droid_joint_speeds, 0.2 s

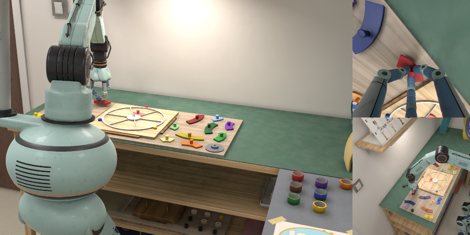R joints -19 53 74 -4 45 93, 556 203 42, 0 0 -100, 32 -95 0, 8, tips 0 -11 146, 11 6 145, -11 6 145. Torso joints 266. Base. Camera -1238 -747 734, 89 29 -36, 32 -95 2

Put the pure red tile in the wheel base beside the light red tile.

[0.10, -0.28, 0.24, 0.02, 0.04, -0.11, 1.00, 0.000, 0.000, 0.000, 0.000, 0.000, 0.000, 0.000, 0.000, 0.000, 0.000, 0.000, 0.000, 0.00]
